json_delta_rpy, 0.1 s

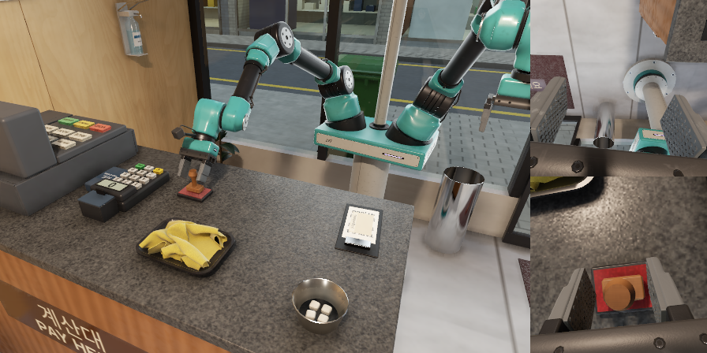R 898 -260 930, 63 11 -77, 18 -98 1, 52. L 657 448 1147, 0 0 -100, 0 -100 0, 94. Camera 1500 394 1423, -72 -48 -50, -55 83 -1

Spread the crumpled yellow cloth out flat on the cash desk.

{"right": {"position": {"x": -2.7, "y": -0.7, "z": 10.4}}}
